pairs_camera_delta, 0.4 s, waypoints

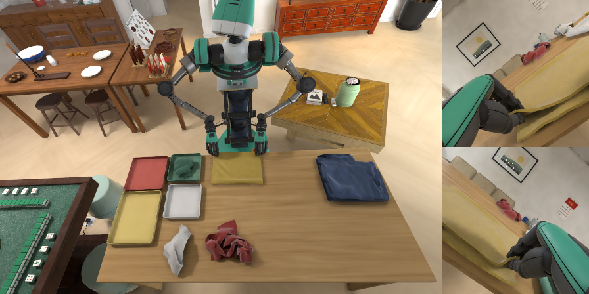R -25 41 1336, 15 94 30, 5 30 -95, 0, tips 13 38 125, 21 51 126, 4 49 127, -13 47 122, -27 49 109. L 223 38 1308, 0 95 31, 17 -31 94, 0, tips 15 -36 125, 21 -50 126, 4 -49 126, -13 -47 122, -28 -49 109. Base. Camera 1108, -9 -61 -79

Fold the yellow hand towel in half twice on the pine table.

R: position x=-2 y=-4 z=+5 rotation rx=-1.1 ry=+0.7 rz=+0.7 thumb thumb_x=+4 thumb_y=+26 thumb_z=-10 index index_x=-1 index_y=-13 index_z=-5 middle middle_x=+1 middle_y=-8 middle_z=-4 ring ring_x=+0 ring_y=+0 ring_z=+0 little little_x=+0 little_y=+0 little_z=+0 | L: position x=+0 y=-4 z=+4 rotation rx=-1.1 ry=-0.4 rz=-0.7 grip=+1 thumb thumb_x=+2 thumb_y=-25 thumb_z=-10 index index_x=-2 index_y=+13 index_z=-5 middle middle_x=+0 middle_y=+6 middle_z=-3 little little_x=+0 little_y=+0 little_z=+0 | base forward=+0 left=+0 turn_left=+0.0
